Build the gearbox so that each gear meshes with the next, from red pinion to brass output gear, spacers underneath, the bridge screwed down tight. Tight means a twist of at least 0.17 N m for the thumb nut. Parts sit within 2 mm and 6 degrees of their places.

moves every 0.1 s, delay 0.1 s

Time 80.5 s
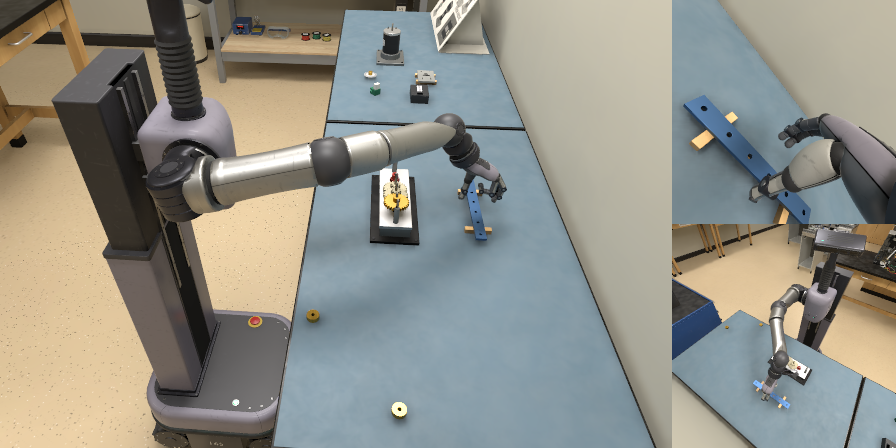C542 R584685476500600500600500493057t512504606i519574606m505573605r492534555e497634436

R499515501t500506499i500496500m500495500
R499514500t500502500i500495500m500495500
R499510500t500504500i500494500m500495500
Rt500505500m500495500
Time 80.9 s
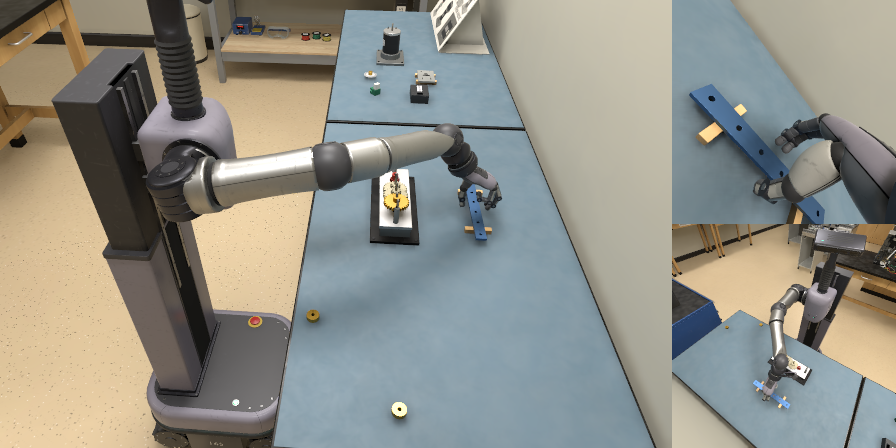C542 R584691476500600500600500493043t513508605i519564606m505564605r492534555e498636436

Ri500494500m500495500
Rt500505500i500494500m500495500
Rt500505500i500494500m500495500
Rt500505500i500494500m500494500
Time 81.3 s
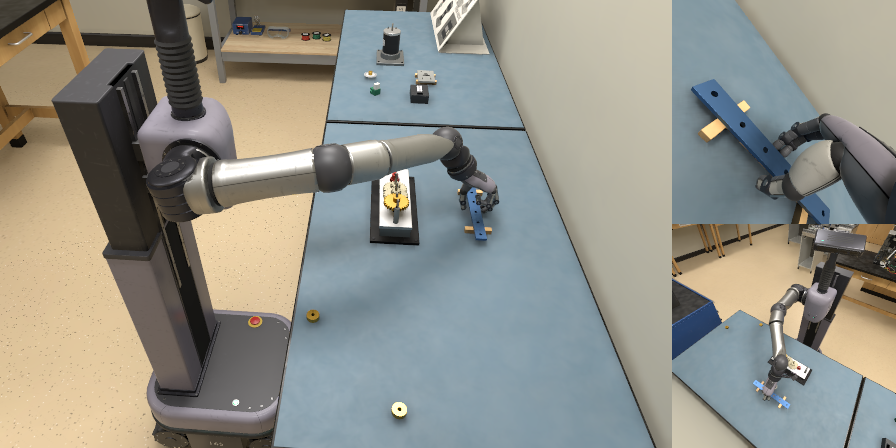C542 R584692476500600500600500493032t513513605i520557606m505558605r492534555e498637436

Rt500505500i500494500m500494500
Rt500506500i500493500m500494500
Rt500501500i500498500m500494500
Rt500507498i500496498m500498498
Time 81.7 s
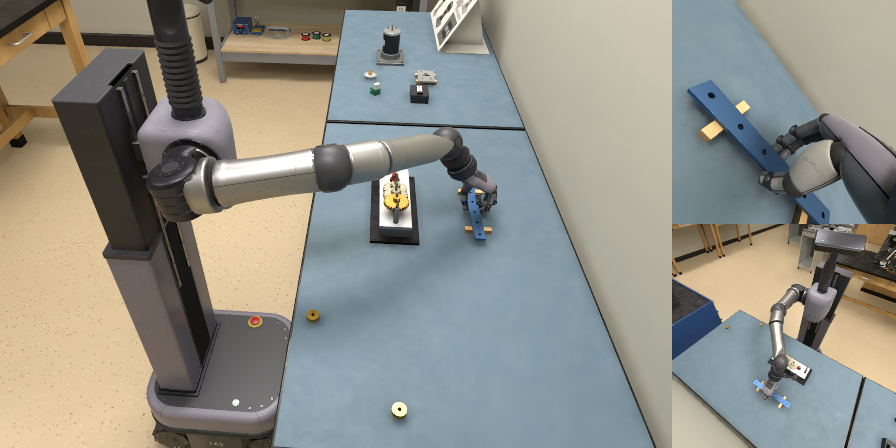C542 R584692476500600500600500493021t513517605i520551606m505551606r492534555e498637436

R499499501t501514497i499493497m500496497r500500498
Rt502521495i498491497m500493496
Rt502519495r500500497
Rt502519495i498490496m499491496
